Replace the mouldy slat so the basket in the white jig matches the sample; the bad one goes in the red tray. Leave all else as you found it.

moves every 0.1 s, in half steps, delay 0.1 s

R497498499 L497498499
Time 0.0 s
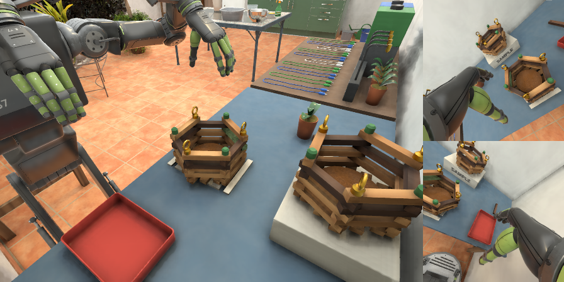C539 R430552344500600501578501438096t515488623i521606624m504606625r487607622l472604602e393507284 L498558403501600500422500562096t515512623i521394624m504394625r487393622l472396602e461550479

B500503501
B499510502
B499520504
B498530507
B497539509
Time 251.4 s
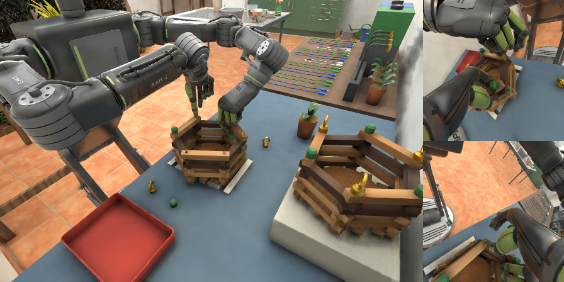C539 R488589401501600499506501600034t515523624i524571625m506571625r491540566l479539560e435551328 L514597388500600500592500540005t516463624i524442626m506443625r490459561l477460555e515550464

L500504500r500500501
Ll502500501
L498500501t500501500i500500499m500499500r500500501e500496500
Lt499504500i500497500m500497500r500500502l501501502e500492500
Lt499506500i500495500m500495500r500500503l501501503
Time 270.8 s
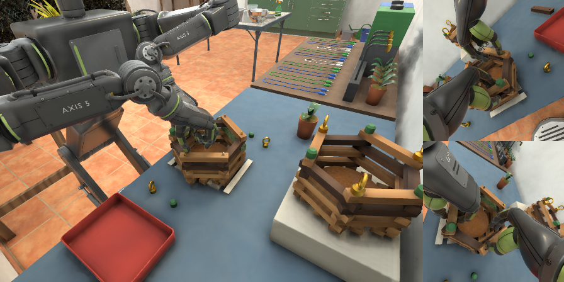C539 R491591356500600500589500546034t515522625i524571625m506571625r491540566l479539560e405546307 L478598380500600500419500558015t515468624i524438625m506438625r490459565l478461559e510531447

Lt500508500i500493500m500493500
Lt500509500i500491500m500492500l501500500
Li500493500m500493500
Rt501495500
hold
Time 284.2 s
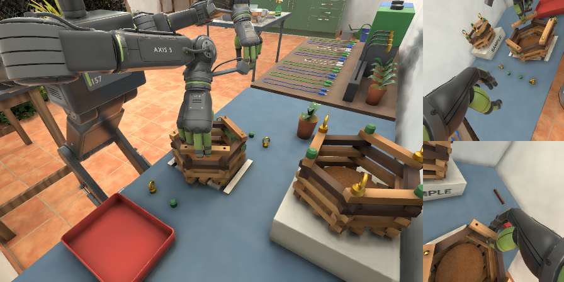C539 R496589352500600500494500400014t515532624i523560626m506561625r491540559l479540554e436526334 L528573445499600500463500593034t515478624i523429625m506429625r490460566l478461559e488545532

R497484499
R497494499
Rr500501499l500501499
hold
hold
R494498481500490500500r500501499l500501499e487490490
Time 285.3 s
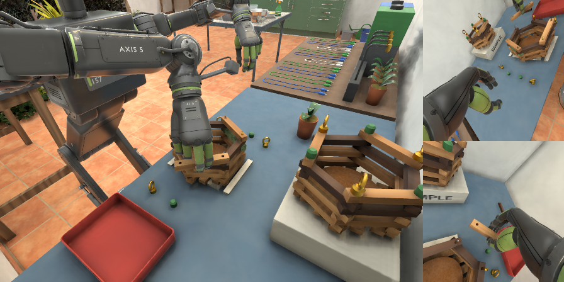C539 R495586331500600500532500405014t515532624i523560626m506561625r490542556l478542551e420525319 L528572445499600500463500593034t515478624i523429625m506429625r490460566l478461559e488545532

R491554409502434499500e420532442
R493580429499436498500
R493590445499442498500
R495588455502448499500
R496570469501464497500
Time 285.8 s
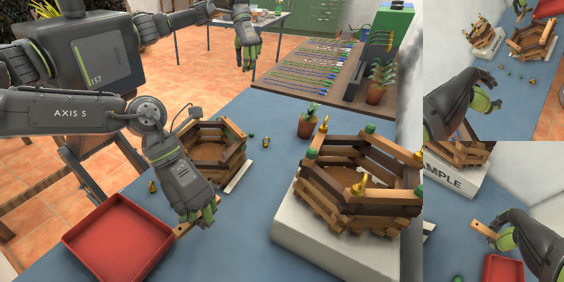C539 R494607312499600500578501438014t515532624i523560626m506561625r490542556l478542551e403537307 L528573445499600500463500593034t515478624i523429625m506429625r490460566l478461559e488545533

R495554483501480497500
R497540493
R499532498500498500500e507512501
R501516502
R498504501
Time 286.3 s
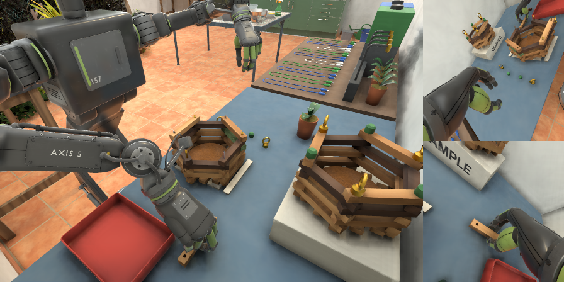C539 R493617310500600500584500446014t515532624i523560626m506561625r490542556l478542551e402542306 L528573445499600500463500593034t515478624i523429625m506429625r490460566l478461559e488545533

hold
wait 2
R497502499
R498506501
R498508501
R497508499
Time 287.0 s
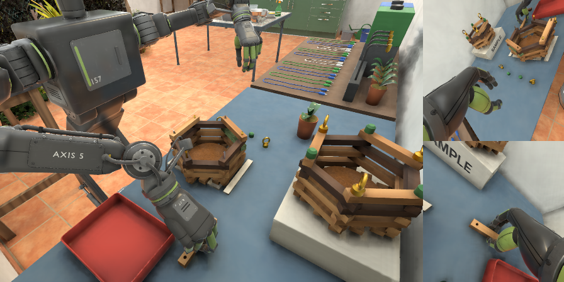C539 R493619310500600500584500445014t515532624i523560626m506561625r490542556l478542551e402543306 L528573445499600500463500593034t515478624i523429625m506429625r490460566l478461559e488545533

R497508499
R497498499
hold
hold
hold
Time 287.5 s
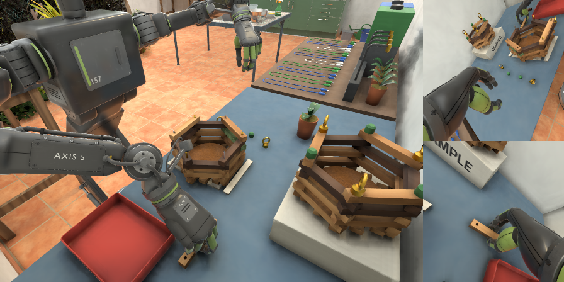C539 R493619309500600500584500445014t515531624i523560625m506560625r490542556l478542551e402543306 L528573445499600500463500593034t515478624i523429625m506429625r490460566l478461559e488545532

R496498502
hold
Rt500506499i500497500m500498499r500501500 L495498493500496500500
Rt500501500i500499500m500499500r500501500 L492500481500486500500
Rt500498500i500502500m500502500r500499500 L489504463500472500500
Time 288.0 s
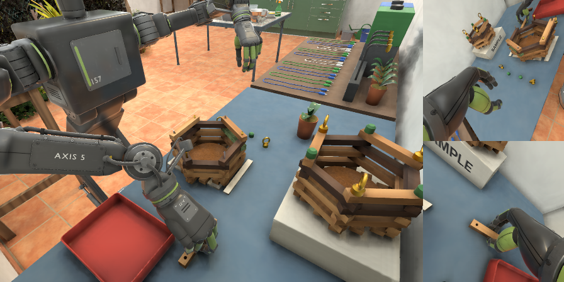C539 R493619310500600500584500445015t514531625i524560626m506561625r490542556l478542551e402543306 L528573444499600500460500592034t515478624i523429625m506429625r490460566l478461559e488544532

Rt500496500i500504500m500504500r500499500 L483508442502458499500
R497490499t500492500i500511500m500510500r500499502l500499501 L478510425502446499500
R497470499i500512500r500500504l500498503 L476510415502438499500
R491450499500496500500t501496500i500507500r499501505l501498506 L476510408500432500500
R476432503500484500500r500499506l500499504 L475510407499430498500e568448369
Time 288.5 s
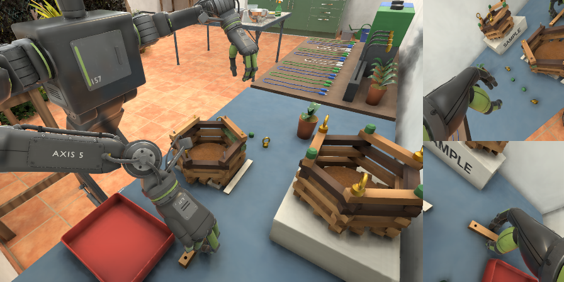C539 R493615310500600500584500446033t514523625i524571626m506570625r490541559l478541553e400541306 L523576425499600501423499564034t515478624i523429625m506429625r490460566l478461559e503537514

R456420509502474499500i500499500r500500504 L475512407501428497500e559448347
R431420515502472499500l500500502 L475510407501428497500e544458331
R415426519500470500500r500500502 L473510405499430498500e525472328
R407428520500470500500 L474512405500430500500e503474326
R405432521501468502500l500500501 L476514408500430500500e479462336
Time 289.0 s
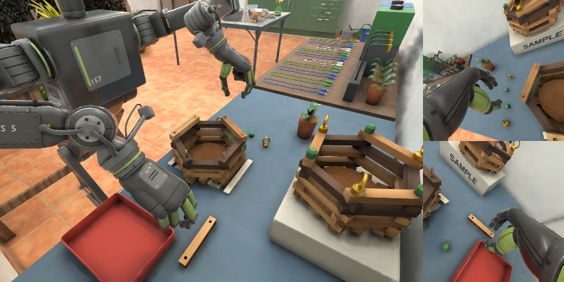C539 R477595313501600499595499468034t515522625i524571626m506571625r490541565l478540558e377533303 L517579399500600500400500502034t515478624i523429625m506429625r490460566l478461559e512526469

R406434523503468501500r500499501 L476510415501434497500e457452351
R408434522503470501500 L480510430501446497500e451460379
R412436523501472502500l501500501 L489516457499466498500e463476424
R425442522501474502500 L497516482498484501500e479486463
R498500505500498500500l501499501 L498494505500504500500e502500504 B500500500
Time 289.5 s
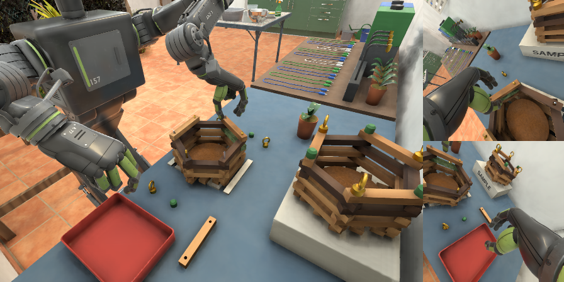C539 R457580317501600500600499490034t515522625i524571626m506571625r490540566l479540559e357535305 L513584381500600501411501455034t515478624i523429625m506429625r490460566l478461559e503517442

Le510508513
R500496504500500500500
hold
R501498502
L499500503
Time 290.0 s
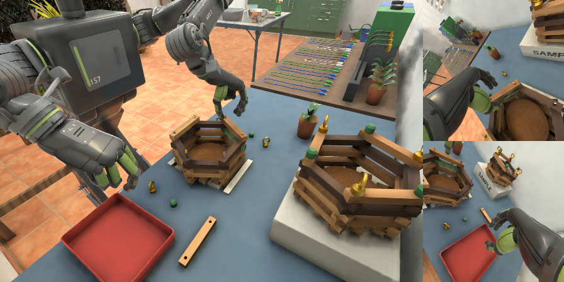C539 R456580317501600500600499491034t515522625i524571626m506571625r490540566l479539560e357535305 L513583381500600501409501458034t515478624i523429625m506429625r490460566l478461559e504518443

R512498502498506501500 L500506500498496501500
R529500501498514501500 L500512496498492501500
R552502501500522500500 L501510497
R568504498500530500500
R583504497498536501500
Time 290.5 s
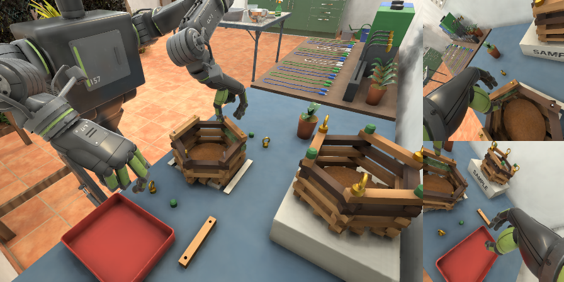C539 R465581317501600500598499479034t515522625i524571626m506571625r490540566l479539560e369531303 L513585380500600500411500455034t515478624i523429625m506429625r490460566l478461559e504520442

R590504498498540501500e606468507
R582504499500536500500e598470514
R566502499500530500500e581484515 L499498503
R545500499497522499500e559494513
R528500500497514499500e536496509
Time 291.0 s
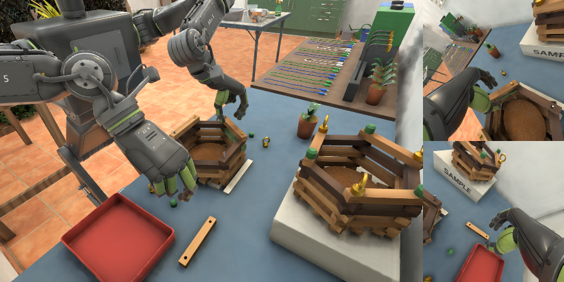C539 R486582316499600500586501449034t515522625i524571626m506571625r490540566l479539560e392525306 L513585380500600500411500455034t515478624i523429625m506429625r490460566l478461559e504519442

R511498500
hold
hold
hold
R502498504
L500500504
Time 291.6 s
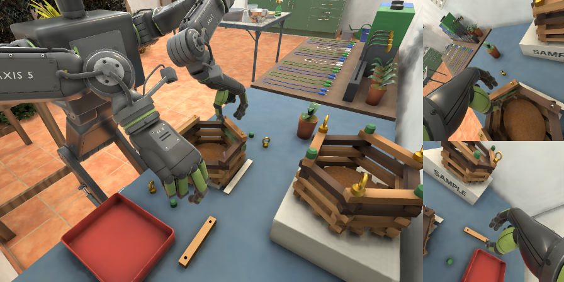C539 R488582316499600500584500445034t515522625i524571626m506571625r490540566l479539560e395525307 L513585380500600500411500455034t515478624i523429625m506429625r490460566l478461559e504520442

L500500506
hold
hold
hold
L506508504
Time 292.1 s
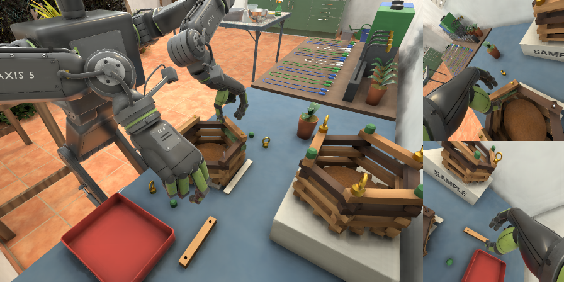C539 R489583316499600500584500446034t515522625i524571626m506571625r490540566l479539560e395525307 L513585381500600500411500455034t515478624i523429625m506429625r490460566l478461559e504520442

L512520508
L511528511498502501500
L507530508t500495500i500505500m500505500
L504526505
L500520504t500495500i500505500m500505500
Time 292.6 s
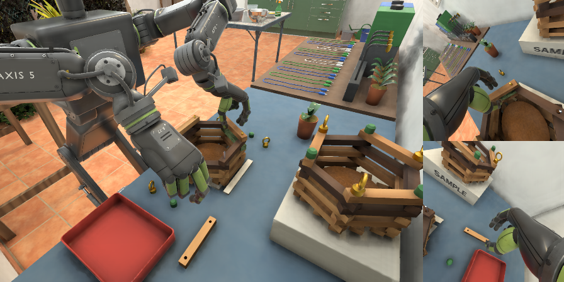C539 R489583316499600500584500446034t515522625i524571626m506571625r490540566l479539560e395525307 L516593382500600500410500455027t515474624i523432625m506432625r490460566l478461559e506524443

L499510503t500495500i500505500m500505500
L499502503i500505500m500505500
Lt499496500i500505500m500505500
Lt499496500i500505500m500505500
Lt500499500i500501500m500501500
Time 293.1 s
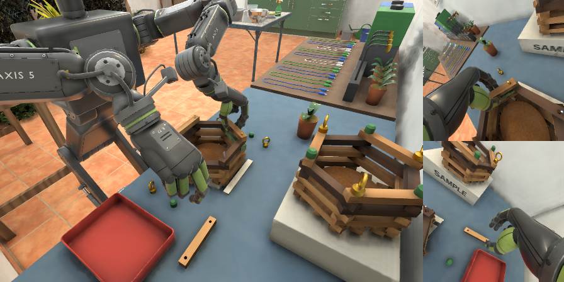C539 R489583316499600500584500446034t515522625i524571626m506571625r490540566l479539560e395525307 L516594382500600500410500455015t515469625i524439626m507439626r490460566l478461559e506525443

Lt501495499i500502499m500502499
Lt501491497i499504498m500504498r500500497l500500498
Lt501489497i499506499m499506498l501500497
Li499506499r500500497
Lr500500497l501499498
Li500505498m500504498r500500497l500500498
L499494503t500492498r500500497l500500498
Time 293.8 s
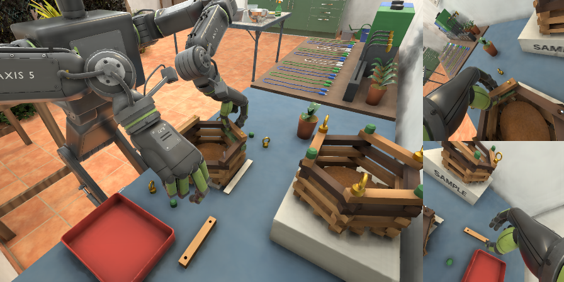C539 R489583316499600500584500446034t515522625i524571626m506571625r490540566l479539560e395525307 L515594382500600500410500455009t515465624i523441625m506441625r490460562l479460556e506525443

L499484503r500500497l500500498
L499476503l500499498
L499470503e494482500
L499470503r500499498l500499498
L498472501
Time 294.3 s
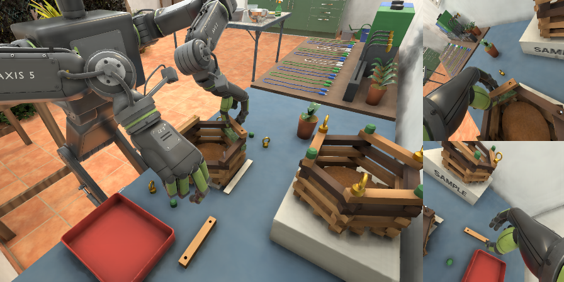C539 R489583316499600500584500446034t515522625i524571626m506571625r490540566l479539560e395525307 L516589382500600500411500455012t515468625i524440625m506440625r490460558l479459553e505521444

L499478503
L499488503i499505498r500499499l500499499
hold
R499498503
Lr499498499
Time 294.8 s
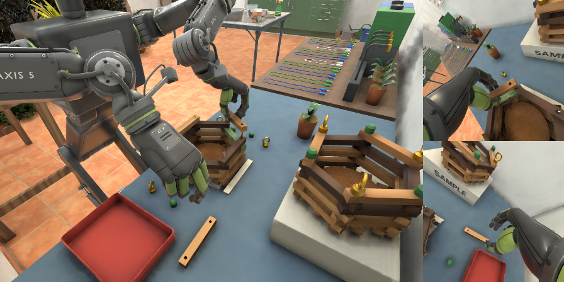C539 R489583316499600500584500446034t515522625i524571626m506571625r490540566l479539560e395525307 L515586382500600500411500455013t515468625i524440625m506440625r490458556l478458551e505520444

hold
hold
L509498518500508500500
L524498538500518500500
L540496561500530500500
L551496579498540501500e523496611
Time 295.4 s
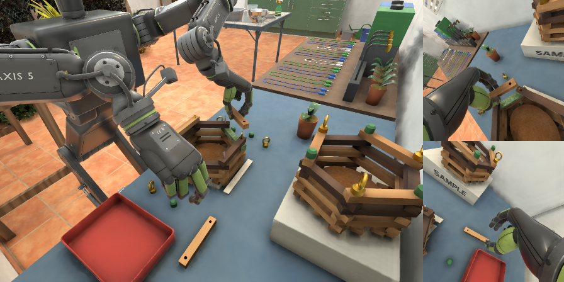C539 R489583315499600500584500446034t515522625i524571626m506571625r490540566l479539560e395525307 L521586389500600500405500468013t515468625i524440625m506440625r490457555l478458551e508519455

L558498591498544501500e517502633
L560502594500548500500e508514643
L556518592500552500500e499532643
L554538586498552501500e490546631
L550562575500552500500
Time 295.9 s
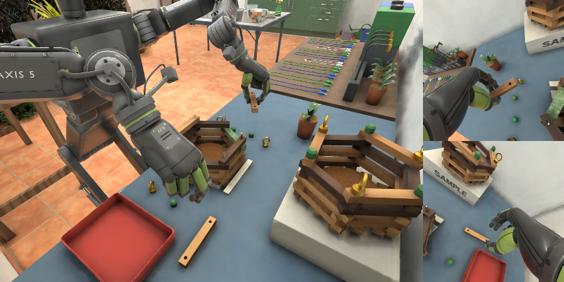C539 R489582316499600500584500446034t515522625i524571626m506571625r490540566l479539560e395525307 L537590414499600500401499514013t515468625i524440625m506440625r490457555l478458551e509525493

L543578564499550498500
L536578557497546499500
L532574552498542501500
L523560536499530498500
L513546521499516498500e495530515
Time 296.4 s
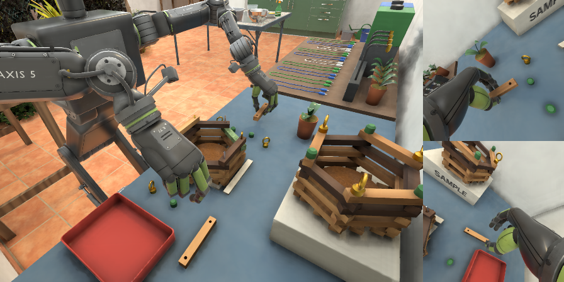C539 R489582316499600499584500446034t515522625i524571626m506571625r490540566l479539560e395525307 L547611429500600500415500552013t515468625i524440625m506440625r490457555l478458551e504539512

L504536509500506500500
L499528503500502500500
L497514499
L497504499
hold
